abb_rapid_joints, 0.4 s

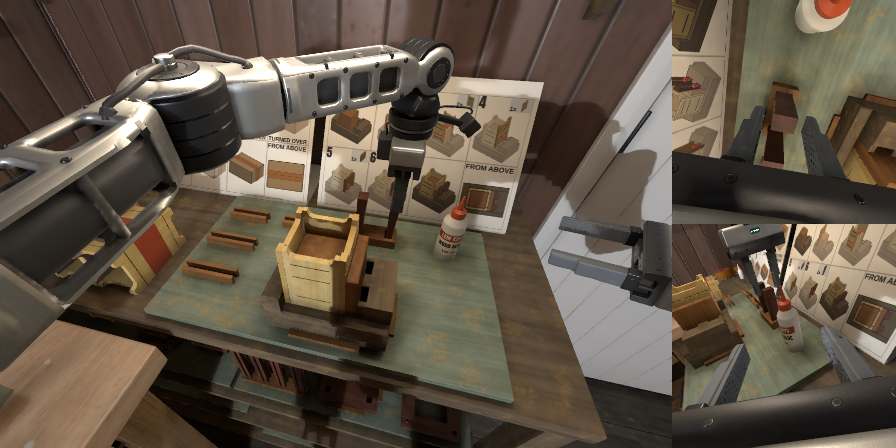R joints 13 40 4 101 108 -70 121, 474 -223 145, 41 89 -20, 91 -42 0, 75. L joints 94 4 -91 54 94 -92 -39, 546 12 126, 0 0 -100, -100 -1 0, 39. Torso joints 432. Base. Head 14 42. Camera 121 20 432, 72 18 -67, 24 -97 0
T_ROB_R: MoveAbsJ [12.5,39.7,4.3,100.8,107.9,-69.7,120.6], vmax, fine, tool0;
T_ROB_R: g_MoveTo 75.0;
T_ROB_L: MoveAbsJ [94.0,3.6,-91.2,53.9,93.8,-91.7,-39.0], vmax, fine, tool0;
T_ROB_L: g_MoveTo 39.3;
Set_torso [431.6];
Set_base [0.0,0.0,0.0];
Set_head [14.0,41.9];

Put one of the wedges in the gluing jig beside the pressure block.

T_ROB_L: MoveAbsJ [92.6,3.7,-91.5,54.2,92.9,-90.5,-38.9], vmax, fine, tool0;
Set_base [-0.1,0.0,0.0];
